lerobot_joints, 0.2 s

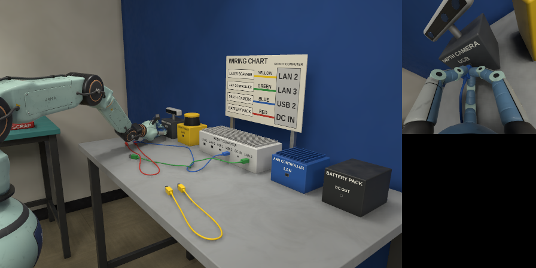R joints -39 74 52 29 -36 132, 699 523 40, 90 39 -19, -2 -41 -91, 4, tips 0 -11 145, 6 5 144, -7 9 145. Torso joints 280. Base. Camera 21 -776 381, 56 79 -24, 82 -58 0
{"j1.pos": -39.5, "j2.pos": 74.4, "j3.pos": 52.2, "j4.pos": 29.0, "j5.pos": -36.1, "j6.pos": 132.5, "grip.pos": 3, "thumb_x.pos": 0.0, "thumb_y.pos": -10.8, "thumb_z.pos": 145.2, "index_x.pos": 5.5, "index_y.pos": 5.2, "index_z.pos": 143.8, "middle_x.pos": -7.0, "middle_y.pos": 9.4, "middle_z.pos": 145.0, "t1.pos": 279.9, "forward.pos": 0.0, "left.pos": 0.0, "turn_left.pos": 0.0}

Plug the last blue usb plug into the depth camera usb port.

{"j1.pos": -39.2, "j2.pos": 76.2, "j3.pos": 48.3, "j4.pos": 29.8, "j5.pos": -34.0, "j6.pos": 131.3, "grip.pos": 8, "thumb_x.pos": 0.0, "thumb_y.pos": 8.7, "thumb_z.pos": 134.2, "index_x.pos": -15.1, "index_y.pos": -8.9, "index_z.pos": 127.5, "middle_x.pos": 13.5, "middle_y.pos": -7.9, "middle_z.pos": 128.4, "t1.pos": 280.0, "forward.pos": 0.0, "left.pos": 0.0, "turn_left.pos": 0.0}
